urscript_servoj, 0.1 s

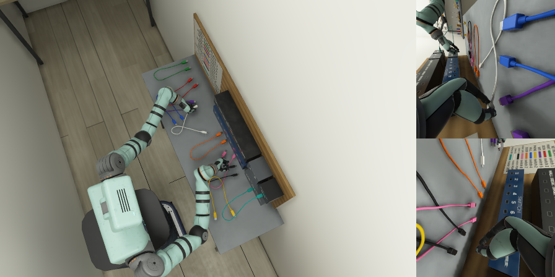R joints 58 3 -49 77 21 -85 24, 577 73 937, 56 -43 -71, 61 80 0, 0, tips 13 32 105, 14 47 106, 5 36 63. L joints 36 30 44 59 88 -107 -100, 561 499 890, 70 10 -71, -14 99 0, 2, tips 13 -28 104, 13 -48 105, 5 -38 53. Torso joints 281. Base. Camera 268 -273 2576, 16 31 -94, 91 -41 2
servoj([1.0042, 0.0439, -0.8522, 1.3412, 0.3676, -1.4913, 0.4218]) # right
rq_move(255) # right
set_thumb([0.013, 0.032, 0.105]) # right
set_index([0.014, 0.047, 0.106]) # right
set_middle([0.005, 0.036, 0.063]) # right
servoj([0.6208, 0.5197, 0.7759, 1.0345, 1.5435, -1.8723, -1.7461]) # left
rq_move(249) # left
set_thumb([0.013, -0.028, 0.104]) # left
set_index([0.013, -0.048, 0.105]) # left
set_middle([0.005, -0.038, 0.053]) # left
set_torso([0.281])
set_base([0.000, 0.000, 0.0000])

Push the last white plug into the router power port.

servoj([1.0057, 0.0417, -0.8532, 1.3371, 0.3668, -1.4901, 0.4220]) # right
set_index([0.014, 0.046, 0.106]) # right
set_middle([0.005, 0.037, 0.063]) # right
servoj([0.6138, 0.4915, 0.7621, 1.0758, 1.5341, -1.8641, -1.7242]) # left
rq_move(255) # left
set_thumb([0.014, -0.040, 0.100]) # left
set_index([0.016, -0.036, 0.100]) # left
set_middle([0.005, -0.037, 0.053]) # left
set_base([-0.003, 0.012, 0.0017])
